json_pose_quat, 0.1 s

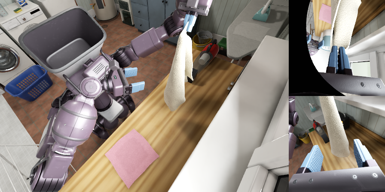R 588 29 406, 46 85 -25, 88 -48 -1, 71. L 655 259 517, 8 -57 -82, 99 15 0, 3. Camera 879 -204 820, -43 37 -82, 76 64 -11
{"right": {"position": [0.588, 0.029, 0.406], "rotation": [0.315, -0.680, -0.404, -0.525], "gripper": 0.071}, "left": {"position": [0.655, 0.259, 0.517], "rotation": [0.229, 0.623, 0.722, -0.198], "gripper": 0.003}}

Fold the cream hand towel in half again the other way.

{"left": {"rotation": [0.230, 0.622, 0.722, -0.198]}}
